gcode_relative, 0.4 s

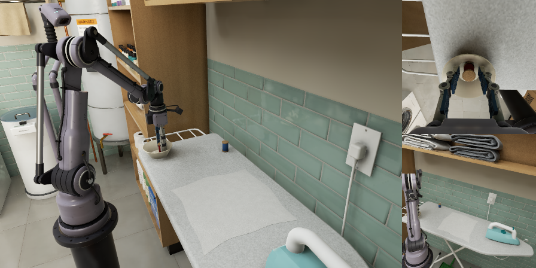R 308 302 923, 0 0 -100, 1 -100 0, 42. Camera 72 -685 1426, 35 84 -42, 92 -40 -4

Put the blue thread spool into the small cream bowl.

G91 G1 X0.0 Y0.0 Z13.7 A0.0 B0.0 C0.0 S42.3
